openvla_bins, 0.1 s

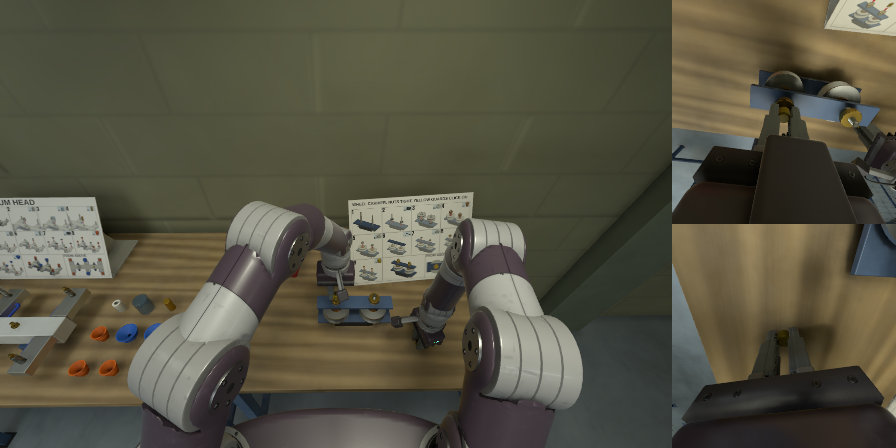R 244 344 820, 0 71 70, -24 -68 69, 17. L 0 195 785, 1 71 70, 100 0 0, 16. Base. Camera 835, 0 -72 -70

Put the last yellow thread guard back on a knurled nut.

128 122 122 128 124 124 0 128 128 128 128 128 128 1 128 128 128
